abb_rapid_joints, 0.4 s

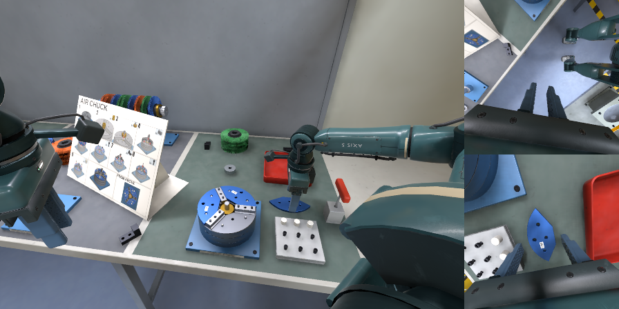R joints 81 88 -99 103 -95 72 -28, 359 -481 38, 1 0 -100, 69 -73 1, 75. L joints 123 19 -106 101 -60 81 -31, 399 31 259, 0 0 -100, -96 27 0, 22. Torso joints 422. Base. Head -37 34. Camera 100 -53 518, 66 -50 -57, -60 -80 0
T_ROB_R: MoveAbsJ [80.7,88.4,-99.1,103.2,-94.8,71.7,-27.7], vmax, fine, tool0;
T_ROB_R: g_MoveTo 75.5;
T_ROB_L: MoveAbsJ [123.2,19.2,-106.4,101.0,-60.1,80.7,-30.8], vmax, fine, tool0;
T_ROB_L: g_MoveTo 21.9;
Set_torso [422.0];
Set_base [0.0,0.0,0.0];
Set_head [-37.1,34.5];

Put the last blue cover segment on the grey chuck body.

T_ROB_R: MoveAbsJ [78.1,86.7,-100.6,101.6,-95.7,67.7,-27.1], vmax, fine, tool0;
